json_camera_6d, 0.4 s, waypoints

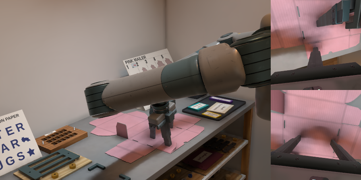R 122 185 1505, -1 94 34, 65 -25 72, 128. L 136 219 1367, 20 86 47, 62 -49 62, 0. Base. Camera 646, -4 -95 -30
{"right": {"position": [0.122, 0.185, 1.505], "rotation": [-0.762, -0.226, 0.607, 0.647, -0.252, 0.719], "gripper": 0.128}, "left": {"position": [0.136, 0.219, 1.367], "rotation": [-0.761, -0.166, 0.627, 0.616, -0.487, 0.619], "gripper": 0.000}, "base": [0.000, 0.000, 0.000]}

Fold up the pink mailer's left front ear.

{"right": {"position": [0.120, 0.197, 1.505], "rotation": [-0.763, -0.229, 0.604, 0.646, -0.251, 0.721], "gripper": 0.128}, "left": {"position": [0.103, 0.191, 1.320], "rotation": [-0.761, -0.165, 0.627, 0.615, -0.489, 0.618], "gripper": 0.000}, "base": [0.000, 0.000, 0.000]}
